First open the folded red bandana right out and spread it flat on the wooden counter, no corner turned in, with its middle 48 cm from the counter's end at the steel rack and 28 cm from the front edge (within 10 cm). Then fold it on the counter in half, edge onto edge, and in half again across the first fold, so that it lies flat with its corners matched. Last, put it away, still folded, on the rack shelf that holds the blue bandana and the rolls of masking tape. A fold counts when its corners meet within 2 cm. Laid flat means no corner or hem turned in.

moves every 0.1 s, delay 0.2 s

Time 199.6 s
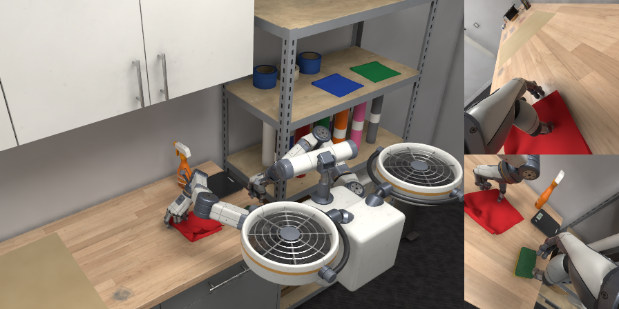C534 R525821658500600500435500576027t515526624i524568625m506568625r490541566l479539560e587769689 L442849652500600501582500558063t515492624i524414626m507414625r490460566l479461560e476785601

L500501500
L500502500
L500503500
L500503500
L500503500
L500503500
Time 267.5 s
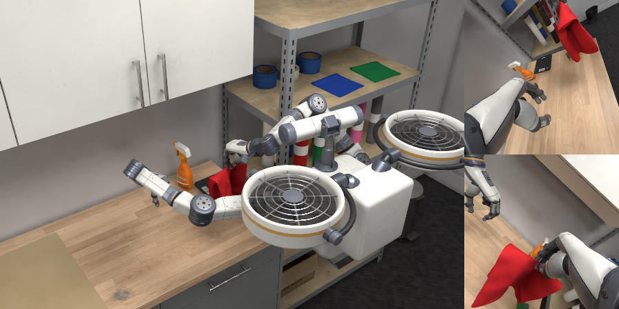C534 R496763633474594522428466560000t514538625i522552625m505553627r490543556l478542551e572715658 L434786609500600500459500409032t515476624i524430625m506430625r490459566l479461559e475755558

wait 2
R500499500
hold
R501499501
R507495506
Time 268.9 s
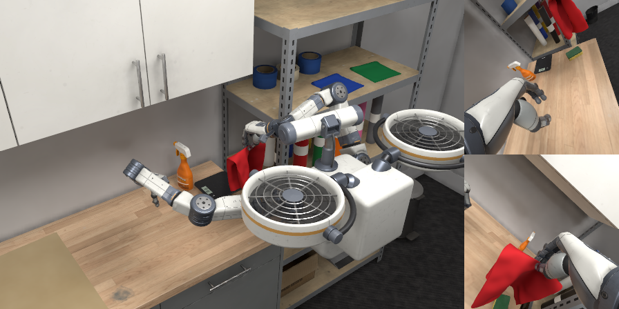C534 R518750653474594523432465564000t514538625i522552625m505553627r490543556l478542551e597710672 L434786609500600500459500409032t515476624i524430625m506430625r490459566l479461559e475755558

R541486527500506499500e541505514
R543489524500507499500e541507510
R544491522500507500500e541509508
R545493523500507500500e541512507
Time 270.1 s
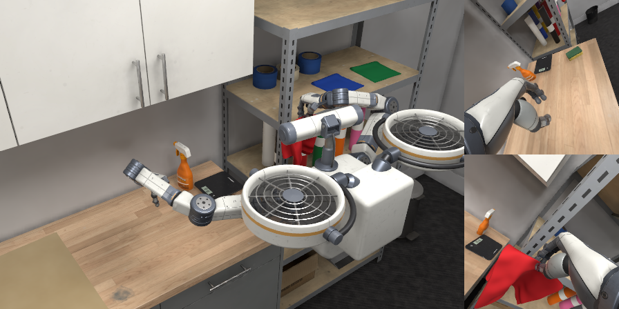C534 R573741688480594528447465577000t514538625i522552625m505553627r490543556l478542551e651734683 L434786609500600500459500409032t515476624i524430625m506430625r490459566l479461559e475755558

R539498532501502500500
R539499534502502500500
R536500532502502501500
R529500526502502501500
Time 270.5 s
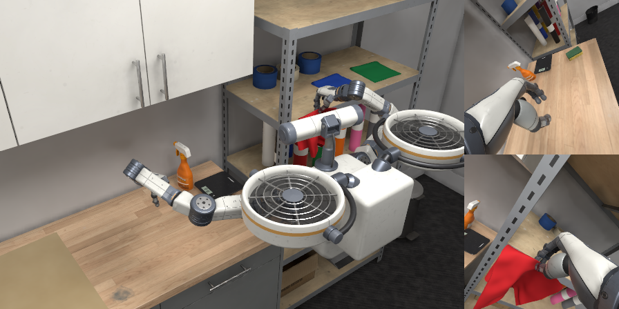C534 R591740702480593530449465579000t513538625i522552625m505553627r490543556l478542551e662749680 L434786609500600500459500409032t515476624i524430625m506430625r490459566l479461559e475755558

R522500519
R511500510501501500500
hold
hold
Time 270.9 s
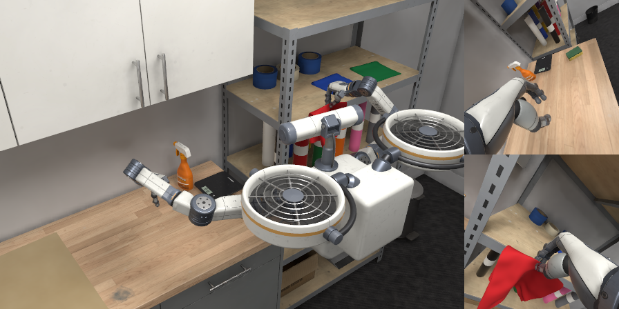C534 R600740711480593531451463579000t513538625i522552625m505553627r490543556l478542551e666756677 L434786609500600500459500409032t515476624i524430625m506430625r490459566l479461559e475755558

hold
hold
hold
hold
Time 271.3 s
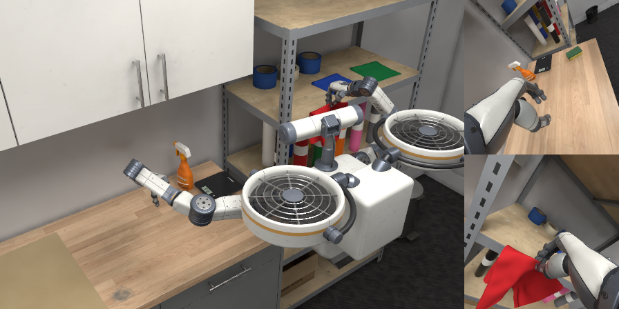C534 R600740711480593532451462579000t513538625i522552625m505553627r490543556l478542551e666756677 L434786609500600500459500409032t515476624i524430625m506430625r490459566l479461559e475755558

hold
hold
hold
hold
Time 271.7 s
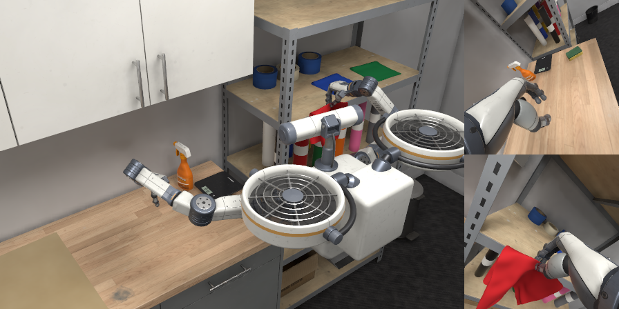C534 R600740711480593532451462579000t513538625i522552625m505553627r490543556l478542551e666756677 L434786609500600500459500409032t515476624i524430625m506430625r490459566l479461559e475755558

hold
R496500505
R492501512501500500500
R487502519
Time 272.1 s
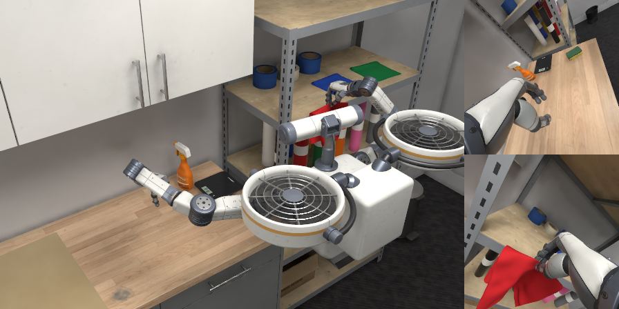C534 R600740712480593532451462579000t513538625i522552625m505553627r490543556l478542551e666755677 L434786609500600500459500409032t515476624i524430625m506430625r490459566l479461559e475755558

R483503523501500501500
R482503525502500502500
R481503525
R482503525502500501500
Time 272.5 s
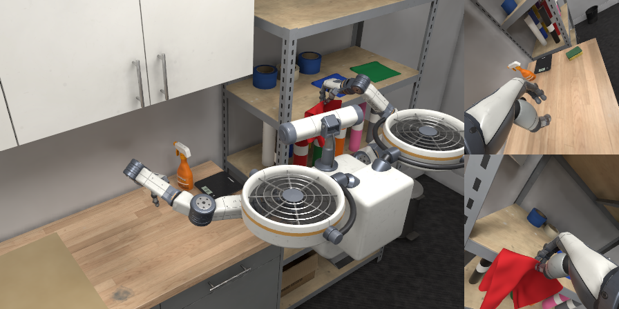C534 R593742721479592533452461578000t513538625i522552625m505553627r490543556l478542551e663754679 L434786609500600500459500409032t515476624i524430625m506430625r490459566l479461559e475755558

R482503525502500501500
R482504525502500501500e493492505
R482504525e491491506
R482503525
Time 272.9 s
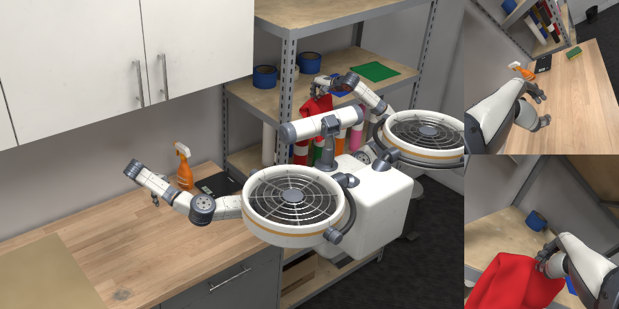C534 R585743732478591535452459577000t513538625i522552625m505553627r490543556l478542551e659750683 L434786609500600500459500409032t515476624i524430625m506430625r490459566l479461559e475755558

R482504525
R482504526
R482504526
R482504525
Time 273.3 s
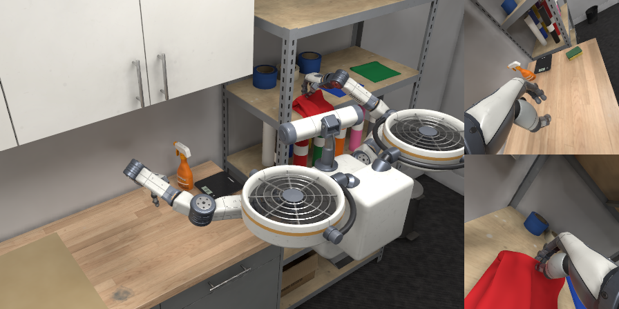C534 R577745743478591535452459577000t513538625i522552625m505553627r490543556l478542551e653747687 L434786609500600500459500409032t515476624i524430625m506430625r490459566l479461559e475755558

R481505525
R482505525
R483504523
R484503522
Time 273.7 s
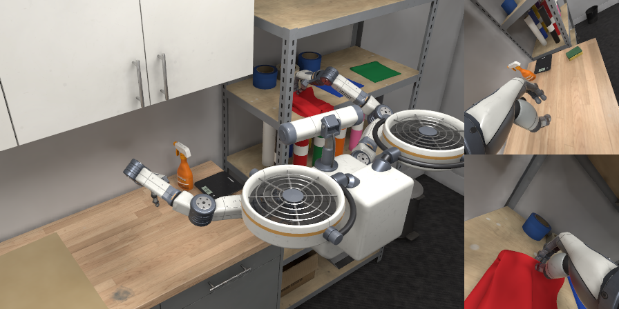C534 R569747754478591535452459577000t513538625i522552625m505553627r490543556l478542551e645745691 L434786609500600500459500409032t515476624i524430625m506430625r490459566l479461559e475755558

R485503521
R488503516e487496504
R492502511e491495502
R497500505
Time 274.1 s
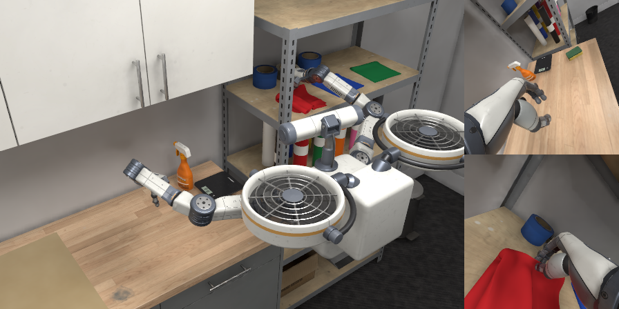C534 R563748763478591535452459577000t513538625i522552625m505553627r490543556l478542551e637743694 L434786609500600500459500409032t515476624i524430625m506430625r490459566l479461559e475755558

hold
R500500500501500501500
hold
hold
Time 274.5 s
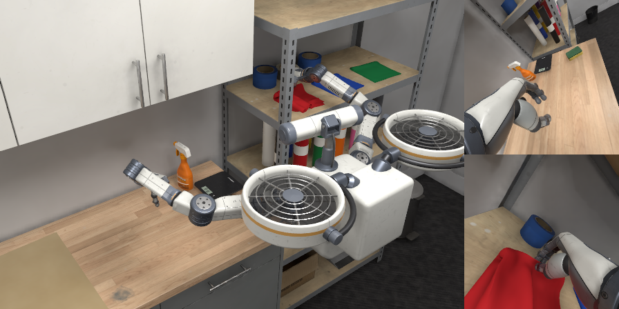C534 R562748764478591536452458577000t513538625i522552625m505553627r490543556l478542551e636743695 L434786609500600500459500409032t515476624i524430625m506430625r490459566l479461559e475755558

Rt505531485
R500499500t504522490i499492496m500491493r500499502l500499501
Rt502503497i501506500m501504497r500498506l501499503
Rt502490500i501513501m501514499l501497506
Rt501487500i501514500m501514500l501498507
Rt500486501i500511500m500512501r500500502
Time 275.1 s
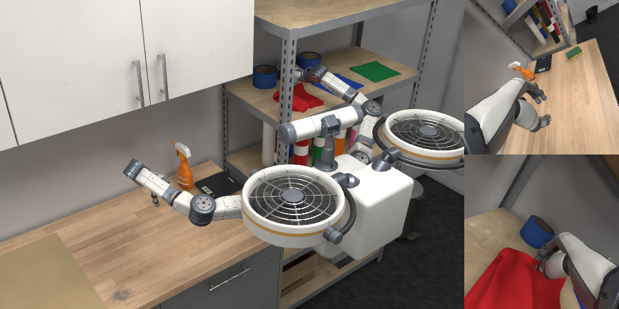C534 R562748764477590536452457577002t514539623i523556625m506556625r490541559l478541553e636743695 L434786609500600500459500409032t515476624i524430625m506430625r490459566l479461559e475755558

Rt500494500i500505499m500504500r500500502
Ri500501500r500500502l500500502
Rm500499500r500500502l500500501
R499499501r500500502
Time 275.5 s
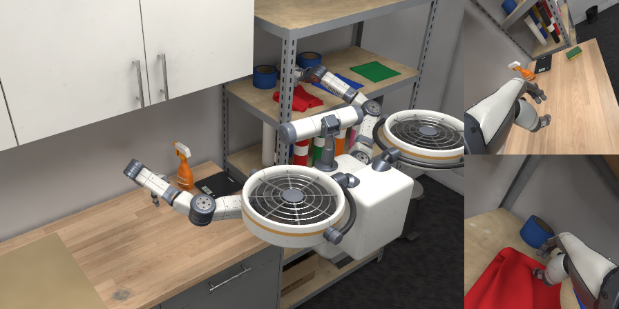C534 R562748764477590536452457577027t515526624i523568625m506568625r490541563l479539559e636743695 L434786609500600500459500409032t515476624i524430625m506430625r490459566l479461559e475755558

R499498502
R499496502
R499493501r500499501
R500481499
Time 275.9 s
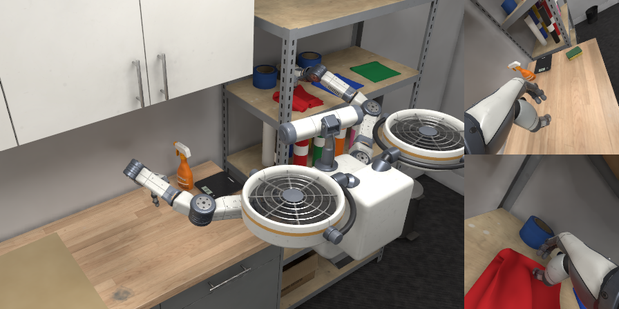C534 R561747765477590536452457577027t515526624i524567625m506568625r490541565l479539560e635742695 L434786609500600500459500409032t515476624i524430625m506430625r490459566l479461559e475755558

R503470496r500500501
R512466489499500499500 L500500500
R523469481
R533482475498500499500
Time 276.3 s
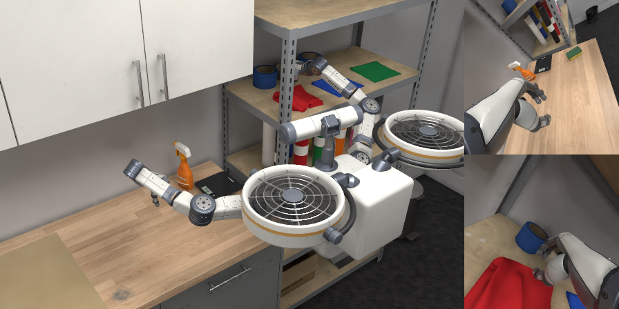C534 R563737763478591536452458577027t515526624i524567625m506568625r490540566l479539560e633738694 L434786609500600500459500409032t515476624i524430625m506430625r490459566l479461559e475755558

R539496471498500498500
R541503470497500498500
R542505469497500498500e534512485
R542505468497500498500e533514483
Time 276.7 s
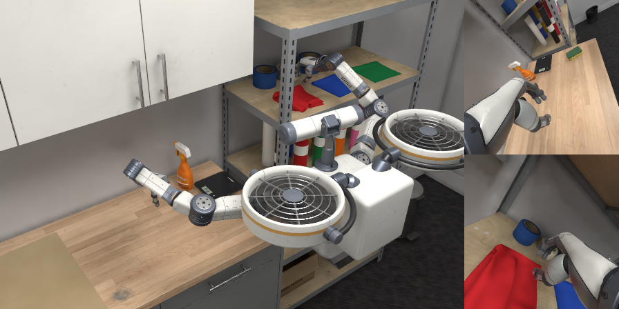C534 R579732751479592533452461578027t515526624i524567625m506568625r490540566l479539560e646740689 L434786609500600500459500409032t515476624i524430625m506430625r490459566l479461559e475755558

R539504470497500499500
R532504475497500499500
R523503482
R512502491498500499500
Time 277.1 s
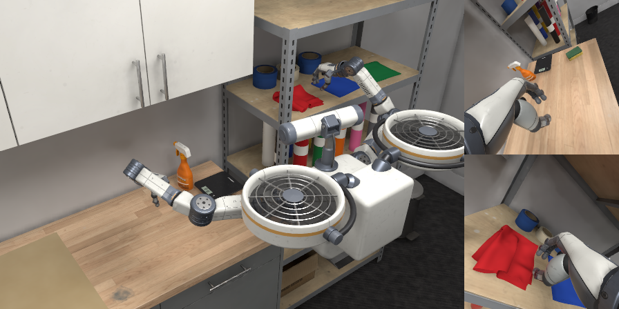C534 R596734738481593530451464579027t515526624i524567625m506568625r490540566l479539560e658747683 L434786609500600500459500409032t515476624i524430625m506430625r490459566l479461559e475755558

R504501497499500499500
hold
hold
R498505503
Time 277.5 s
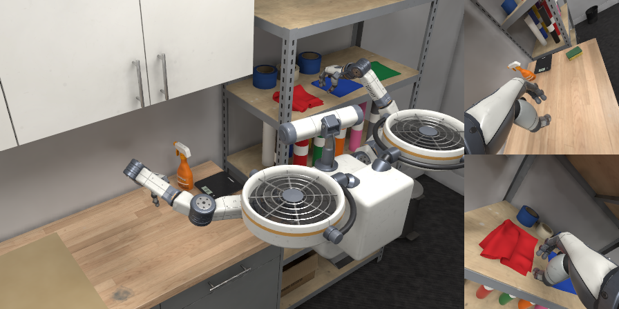C534 R599735736482594529451465580027t515526624i524567625m506568625r490540566l479539560e659748682 L434786609500600500459500409032t515476624i524430625m506430625r490459566l479461559e475755558

R495510505
R492516508
R490521510
R492524509
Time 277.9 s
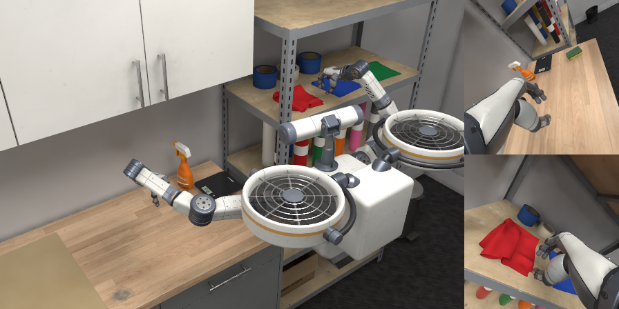C534 R597738737482594529451466580027t515526624i524567625m506568625r490540566l479539560e660749682 L434786609500600500459500409032t515476624i524430625m506430625r490459566l479461559e475755558

R495523506
R497518503
R499512501
hold
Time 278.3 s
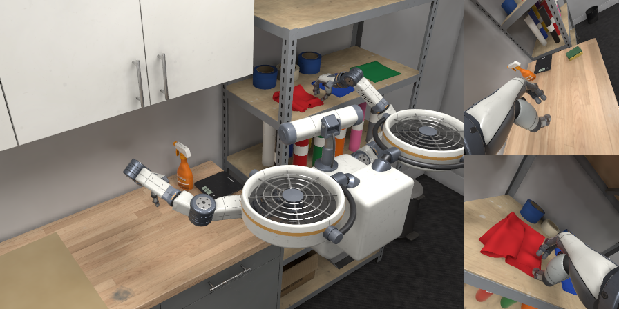C534 R594748740482594529451466580027t515526624i524567625m506568625r490540566l479539560e661753682 L434786609500600500459500409032t515476624i524430625m506430625r490459566l479461559e475755558

R500502500
hold
hold
hold
hold
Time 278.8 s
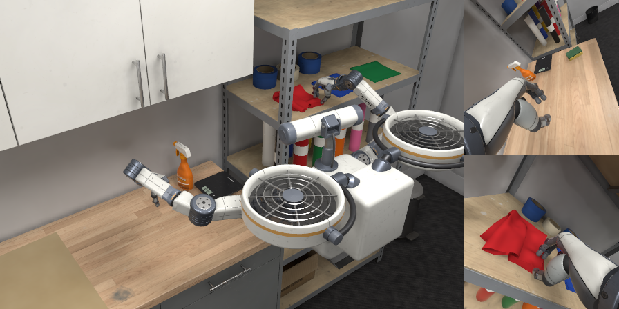C534 R594750740482594529451466580027t515526624i524567625m506568625r490540566l479539560e662754681 L434786609500600500459500409032t515476624i524430625m506430625r490459566l479461559e475755558

R500501500
hold
R500501500
R500502500
hold
R500501500
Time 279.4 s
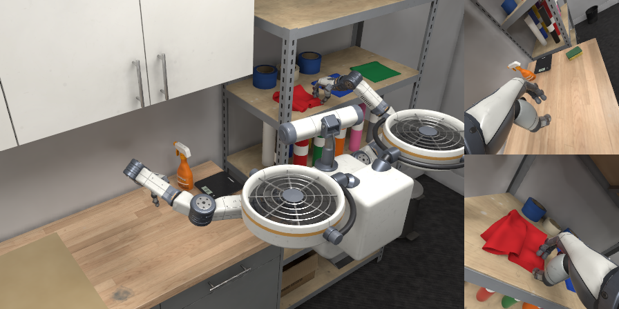C534 R594750740482594529451466580027t515526624i524567625m506568625r490540566l479539560e662754681 L434786609500600500459500409032t515476624i524430625m506430625r490459566l479461559e475755558

R500501500
R500502500
hold
hold
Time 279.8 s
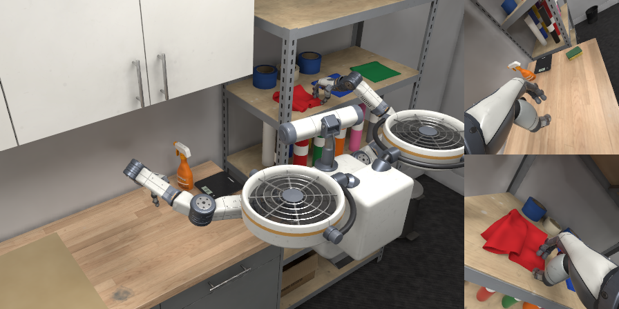C534 R594751740482594529451466580027t515526624i524567625m506568625r490540566l479539560e662755681 L434786609500600500459500409032t515476624i524430625m506430625r490459566l479461559e475755558

hold
R500501500
hold
R500502501
R500502501
R500503500
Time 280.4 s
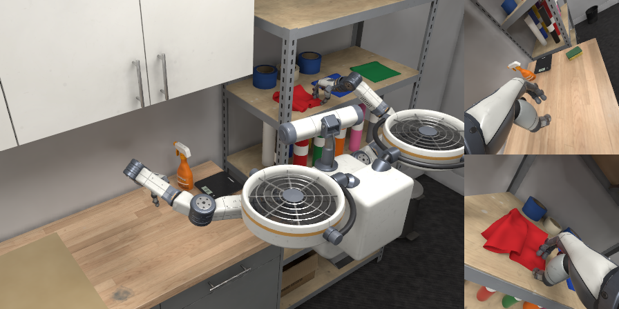C534 R594751740482594529451466580027t515526624i524567625m506568625r490540566l479539560e662755681 L434786609500600500459500409032t515476624i524430625m506430625r490459566l479461559e475755558

hold
R500502500
R500503500
Rt500500501
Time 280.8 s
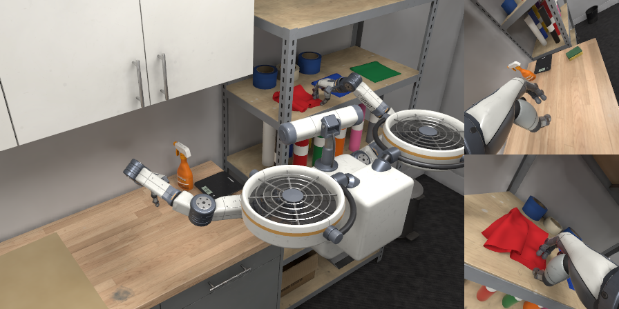C534 R594752740482594529451466580026t515526624i524567625m506568625r490540566l479539560e663755681 L434786609500600500459500409032t515476624i524430625m506430625r490459566l479461559e475755558

Rt500499501
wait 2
Rt500498501
R500502502t500497501
R501502503
R502503505
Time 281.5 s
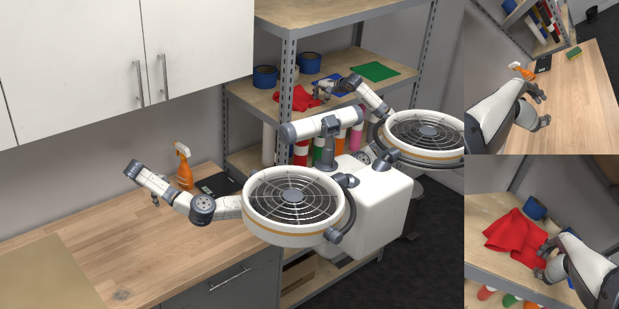C534 R594752740482594529451465580025t515527625i524567625m506568625r490540566l479539560e663755681 L434786609500600500459500409032t515476624i524430625m506430625r490459566l479461559e475755558

R503503506
R504503506
R503503505t498497500
R503503504t497497500
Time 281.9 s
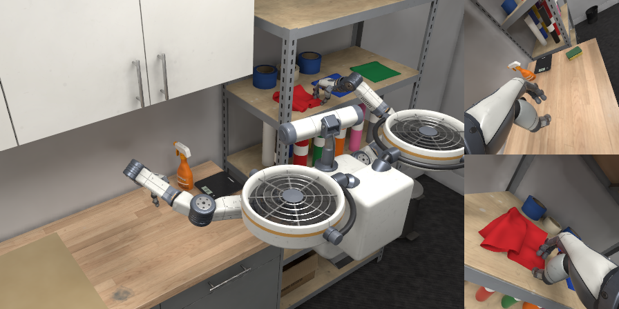C534 R595752742482594529451465580026t517527625i524567625m506568625r490540566l479539560e663755681 L434786609500600500459500409032t515476624i524430625m506430625r490459566l479461559e475755558

R502502503
R502502503
Rt497497500
hold
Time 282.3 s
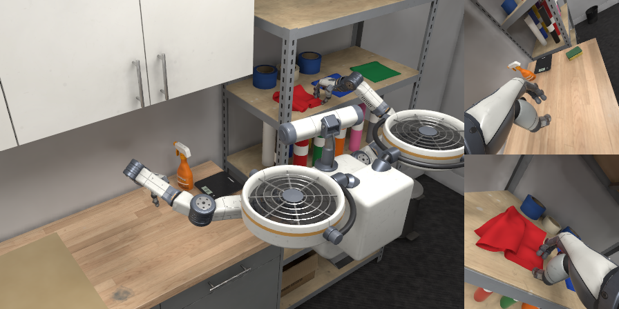C534 R596752743482594529451465580026t516526625i524567625m506568625r490540566l479539560e663755681 L434786609500600500459500409032t515476624i524430625m506430625r490459566l479461559e475755558

hold
R501496500t497498500
R500489500
R499479499t499500500
R497474496t502501500
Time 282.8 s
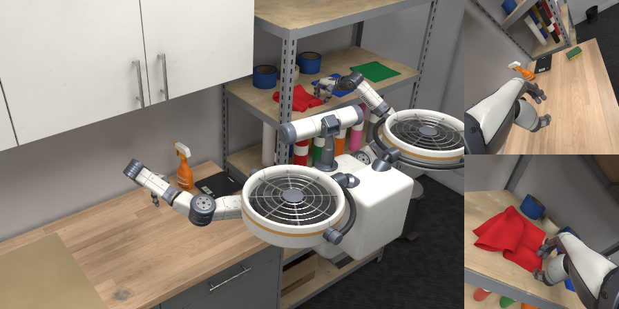C534 R596750743482594529451466580028t513524624i524567625m506568625r490540566l479539560e662754681 L434786609500600500459500409032t515476624i524430625m506430625r490459566l479461559e475755558

R492477488t502502500
R487483481
R484488476t501501500
R482491473
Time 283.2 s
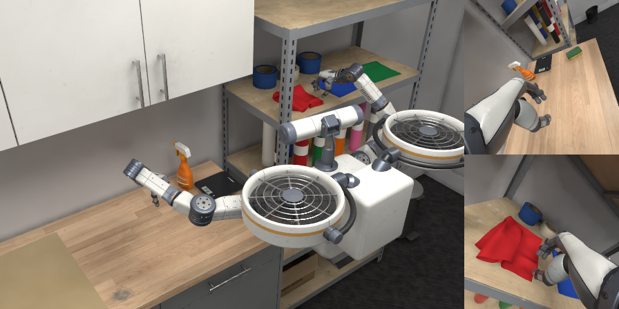C534 R593740738482594529451466580027t514526624i524567625m506568625r490540566l479539560e658749684 L434786609500600500459500409032t515476624i524430625m506430625r490459566l479461559e475755558

R484494477
R487495482
R494498490
hold
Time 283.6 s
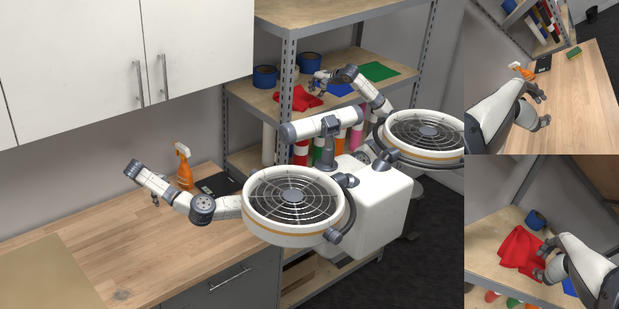C534 R586737728482594530451465580027t515526624i524567625m506568625r490540566l479539560e656746685 L434786609500600500459500409032t515476624i524430625m506430625r490459566l479461559e475755558

R500500500
hold
R500501501
R502503505
R505505511
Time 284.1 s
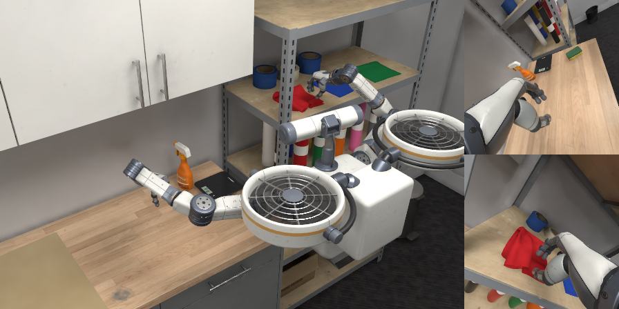C534 R586737728482594529451466580027t515526624i524567625m506568625r490540566l479539560e656746685 L434786609500600500459500409032t515476624i524430625m506430625r490459566l479461559e475755558

R508508518
R510511522
R511513524
R510514521
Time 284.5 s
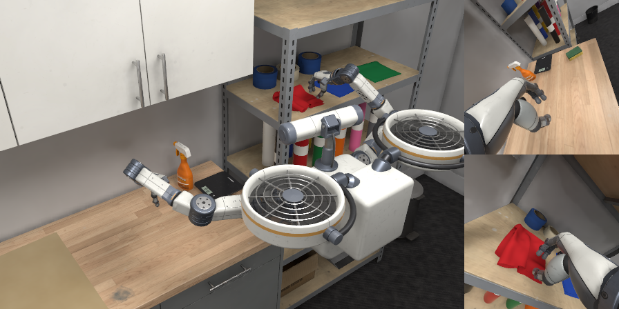C534 R589741735482594529451466580027t515526624i524567625m506568625r490540566l479539560e657749684 L434786609500600500459500409032t515476624i524430625m506430625r490459566l479461559e475755558

R508518516
R504520510
R502517505
R501511502
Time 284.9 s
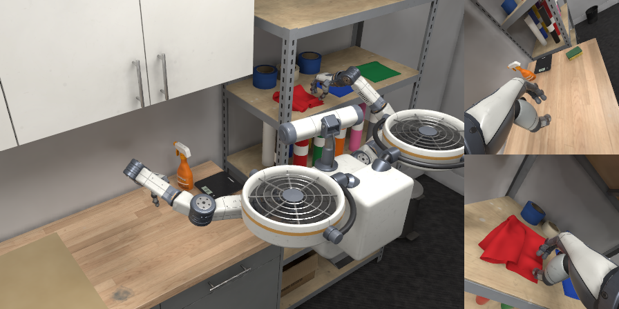C534 R592748742482594529451466580027t515526624i524567625m506568625r490540566l479539560e659753683 L434786609500600500459500409032t515476624i524430625m506430625r490459566l479461559e475755558

R500506501
R500502500
hold
hold
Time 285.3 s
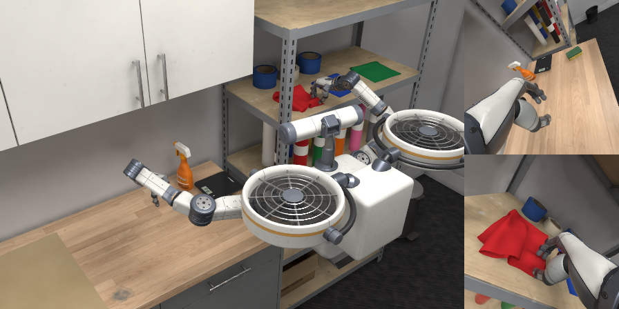C534 R592751742482594529451466580027t515526624i524567625m506568625r490540566l479539560e661754682 L434786609500600500459500409032t515476624i524430625m506430625r490459566l479461559e475755558

hold
R500501500
R500502500
R500503500
hold
R500502500
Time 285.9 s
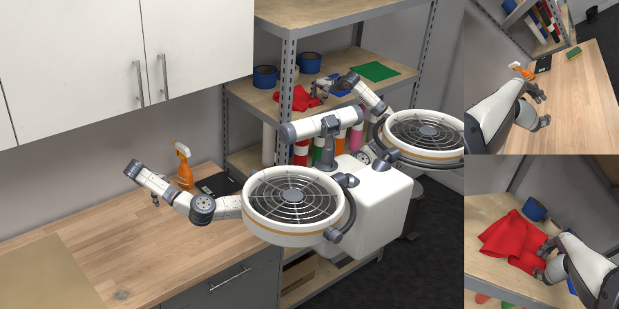C534 R592751742482594529451466580027t515526624i524567625m506568625r490540566l479539560e661755682 L434786609500600500459500409032t515476624i524430625m506430625r490459566l479461559e475755558

R500503500
hold
hold
R500503502
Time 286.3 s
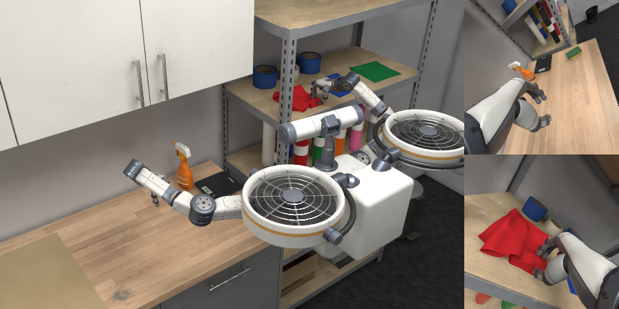C534 R593752742482594529451465580025t515527624i524567625m506568625r490540566l479539560e661755682 L434786609500600500459500409032t515476624i524430625m506430625r490459566l479461559e475755558

R501503502
R502502503t500498500
R504502505
R504503505t500497501
R504503505
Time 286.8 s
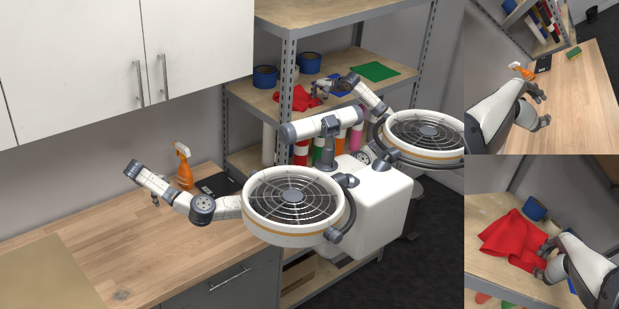C534 R593752743482594529451465580025t515528624i524567625m506568625r490540566l479539560e661755682 L434786609500600500459500409032t515476624i524430625m506430625r490459566l479461559e475755558

Rt499496501
R502503503
Rt498495501
R501503502
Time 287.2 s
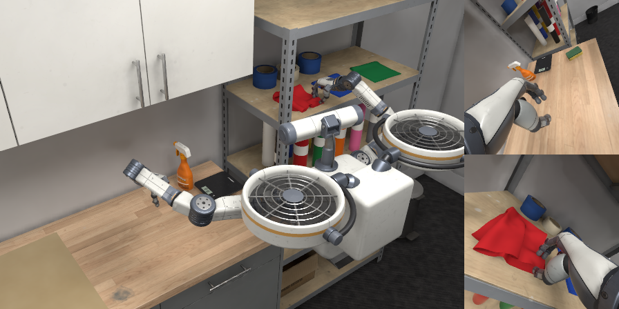C534 R594752744482594529451465580025t516528624i524567625m506568625r490540566l479539560e661755682 L434786609500600500459500409032t515476624i524430625m506430625r490459566l479461559e475755558

hold
Rt497495501
hold
R502503502t497495501
R503503503t498494500
R504503503
R504504503
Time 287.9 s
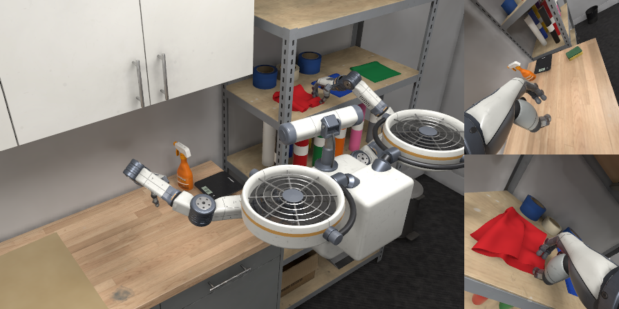C534 R594752745482594529451465580026t515527625i524567625m506568625r490540566l479539560e661755682 L434786609500600500459500409032t515476624i524430625m506430625r490459566l479461559e475755558

R503503503
R502503502
hold
Rt499496501
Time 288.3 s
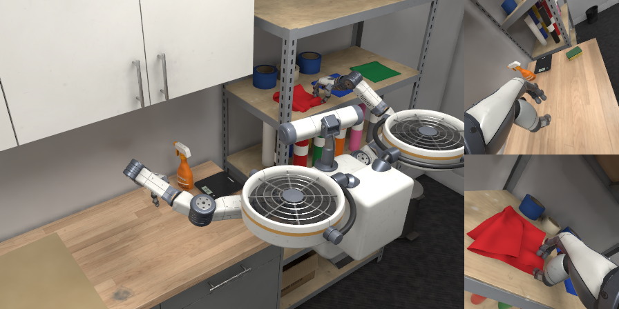C534 R596752745482594529451465580027t515526624i524567625m506568625r490540566l479539560e661755682 L434786609500600500459500409032t515476624i524430625m506430625r490459566l479461559e475755558

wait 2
R501498501t499497501
R501491501
R500482500t499499501
R499476497t501503500
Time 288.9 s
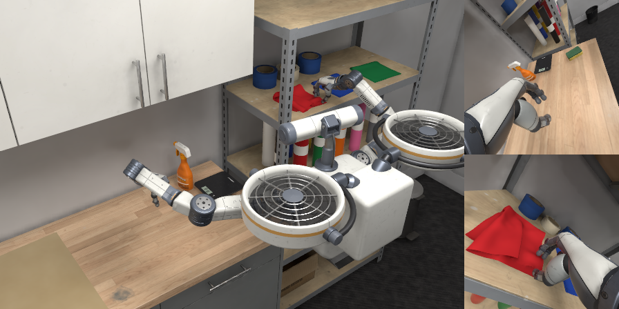C534 R596750746482594529451466580030t514523625i524567625m506568625r490540566l479539560e661754682 L434786609500600500459500409032t515476624i524430625m506430625r490459566l479461559e475755558

R499476491
R498480485t501503499
R497483478
R496487473
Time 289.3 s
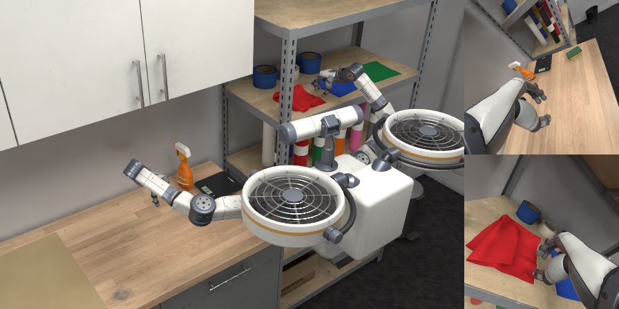C534 R596741742482594529451465580027t515526625i524567625m506568625r490540566l479539560e658751684 L434786609500600500459500409032t515476624i524430625m506430625r490459566l479461559e475755558

R497491476
R498494482
R499497491
R500499497
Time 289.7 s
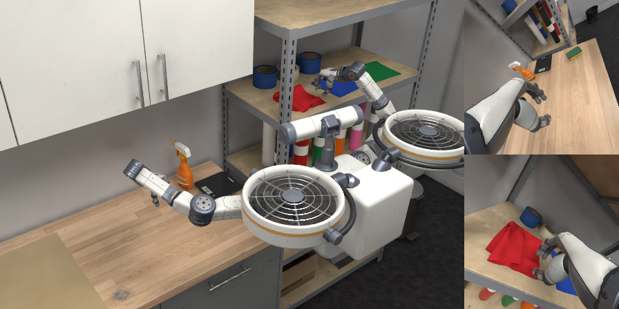C534 R594736732482594530451465580026t515526624i524567625m506568625r490540566l479539560e658749684 L434786609500600500459500409032t515476624i524430625m506430625r490459566l479461559e475755558

hold
hold
R492502499
R484505497
R475508496
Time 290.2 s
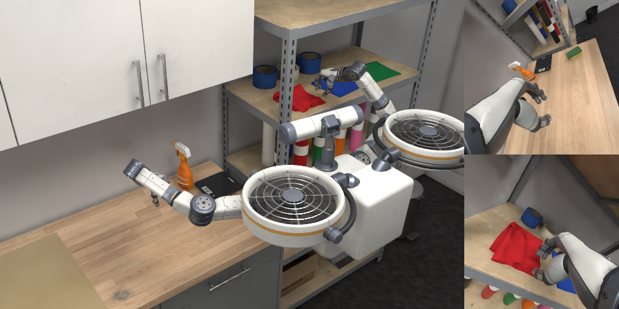C534 R594736732482594529451465580026t515526624i524567625m506568625r490540566l479539560e657749684 L434786609500600500459500409032t515476624i524430625m506430625r490459566l479461559e475755558

R469510495
R466513494e489492506
R469516494
R478520496
